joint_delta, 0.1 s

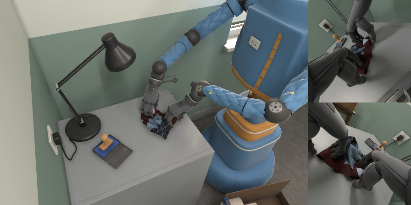R joints 50 20 -51 66 50 -49 -10, 626 -121 24, 1 2 -100, 78 63 2, 45, tips 17 16 123, 26 78 125, 6 77 125, -15 78 121. L joints 57 10 -83 78 17 -64 68, 546 -26 17, 1 0 -100, -98 19 -1, 35, tips 17 -21 124, 26 -72 125, 6 -73 124, -15 -73 121. Torso joints 336. Camera 939 585 824, -30 -65 -69, -91 41 1

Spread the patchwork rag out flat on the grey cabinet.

R500500500502500499501492t500505500i500495500m500495500r500495500 L498500498496496504501492t500495500i500505500m500505500r500505500
